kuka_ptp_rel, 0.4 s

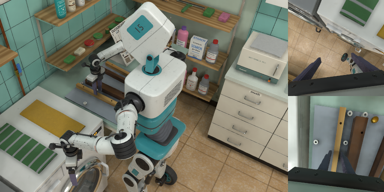R joints 89 12 -105 77 -87 75 61, 497 -34 869, -1 0 -100, 5 -100 0, 37. L joints 55 135 -79 130 100 -64 35, 149 517 947, 0 0 -100, 64 -77 -1, 128. Torso joints 390. Base. Camera -519 990 2254, 38 -60 -71, -82 -57 5

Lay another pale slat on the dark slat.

R: PTP_REL {A1 -0.85, A2 -0.28, A3 -0.40, A4 -0.68, A5 -0.52, A6 -0.71, A7 -0.22}
